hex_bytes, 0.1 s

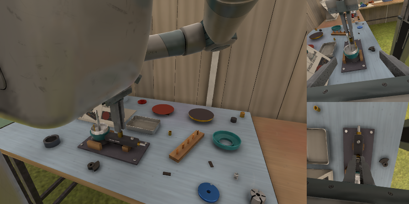R -132 332 503, 0 100 0, -46 0 -89, 11. L -349 302 554, 84 41 -35, -39 0 -92, 128. Base. Camera 431, -1 42 91, 100 2 0

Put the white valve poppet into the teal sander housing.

7FF7FF8007F580D801EE4800800800800800800000800800800
